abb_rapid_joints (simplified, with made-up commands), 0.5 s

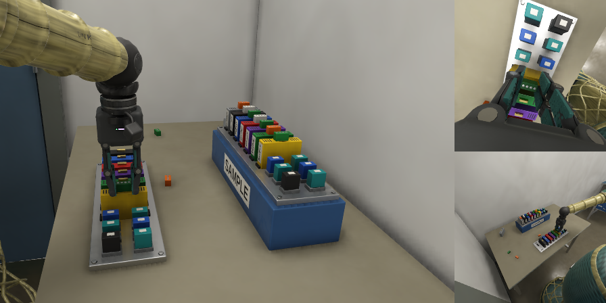R joints 130 59 50 134 -79 -74 -25, 526 -245 95, 0 0 -100, -100 -3 0, 29. Torso joints 556. Base. Camera 542 -950 435, 24 90 -37, 97 -24 5
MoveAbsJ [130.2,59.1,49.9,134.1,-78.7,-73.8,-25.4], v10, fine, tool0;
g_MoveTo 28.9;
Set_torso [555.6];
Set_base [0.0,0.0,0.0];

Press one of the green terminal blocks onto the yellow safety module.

MoveAbsJ [130.3,59.1,49.9,134.2,-78.6,-73.7,-25.4], v10, fine, tool0;
g_MoveTo 42.1;
Set_base [0.0,0.1,0.0];
